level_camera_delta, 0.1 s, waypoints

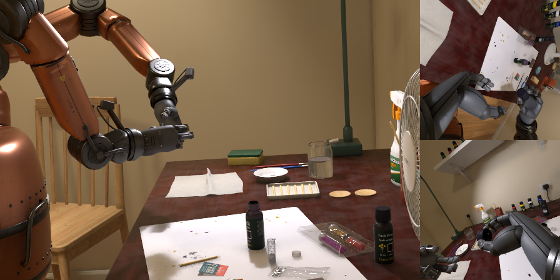R -93 295 1448, 31 22 93, 95 -11 -29, 20, tips 14 23 104, 20 56 105, 5 55 105, -8 36 47. L -115 303 1549, -8 0 -100, -27 -96 2, 46, tips 13 -10 104, 19 -69 105, 5 -69 105, -9 -33 56. Camera 503, -2 21 98, 100 8 0

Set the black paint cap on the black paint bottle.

R494501510505493494486t501514496i499492498m500494497r500500500 L501501501501500500499t500501500i500500500m500499500r500500500
